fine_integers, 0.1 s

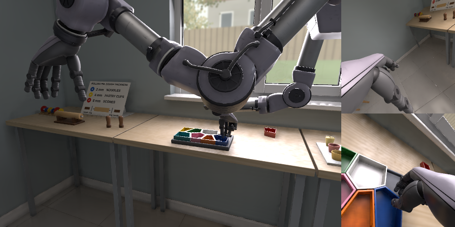R 386 -328 47, 1 11 -99, -22 -97 -11, 18, tips 15 30 125, 22 63 125, 5 63 125, -11 41 66, -27 38 59. L 593 425 352, 0 0 -100, -100 0 0, 96, tips 15 12 123, 26 -105 124, 5 -106 125, -16 -106 122, -40 -102 103. Base. Camera 119 773 429, 46 -86 -23, -88 -47 -1
38634,-32834,4706,-30081,3332,97,1825,1495,3008,12455,2193,6348,12516,500,6318,12509,-1135,4052,6586,-2703,3754,5924,59258,42465,35228,-22214,22215,1,9600,1502,1198,12309,2592,-10543,12443,500,-10620,12530,-1612,-10634,12168,-3973,-10203,10318,0,0,0

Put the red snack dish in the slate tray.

38633,-32834,6206,-30081,3323,108,1916,1504,2956,12453,2178,6395,12516,500,6363,12509,-1154,4050,6597,-2739,3790,5956,59288,42475,35236,-22212,22215,6,9600,1501,1198,12309,2592,-10543,12444,500,-10620,12530,-1612,-10634,12168,-3973,-10203,10318,1,-6,1
